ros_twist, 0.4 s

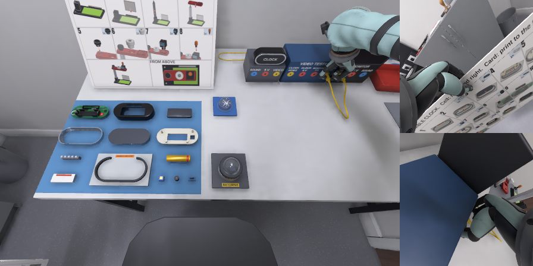R 619 -427 832, 6 15 -99, -7 -99 -16, 6, tips 14 26 90, 16 50 91, 5 38 53. L -127 631 732, -1 -1 -100, -1 -100 1, 0, tips 12 -38 103, 16 -47 104, 2 -48 105. Base. Head 0 49. Camera 180 0 1266, 48 0 -88, 0 -100 0

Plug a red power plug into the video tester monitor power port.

right_twist: {linear: {x: 0.000, y: 0.000, z: 0.000}, angular: {x: 0.00, y: 0.00, z: 0.00}}
right_gripper: {position: 0.011}
right_thumb: {thumb_x: 0.000, thumb_y: -0.003, thumb_z: 0.000}
right_index: {index_x: -0.004, index_y: 0.015, index_z: 0.001}
right_middle: {middle_x: 0.000, middle_y: -0.003, middle_z: 0.020}
left_twist: {linear: {x: 0.000, y: 0.000, z: 0.000}, angular: {x: 0.00, y: 0.00, z: 0.00}}
left_gripper: {position: 0.000}
left_thumb: {thumb_x: 0.000, thumb_y: 0.000, thumb_z: 0.000}
left_index: {index_x: 0.000, index_y: 0.000, index_z: 0.000}
left_middle: {middle_x: 0.000, middle_y: 0.000, middle_z: 0.000}
cmd_vel: {linear: {x: 0.000, y: 0.000}, angular: {z: 0.000}}
head: {pan: 0.00, tilt: 0.00}
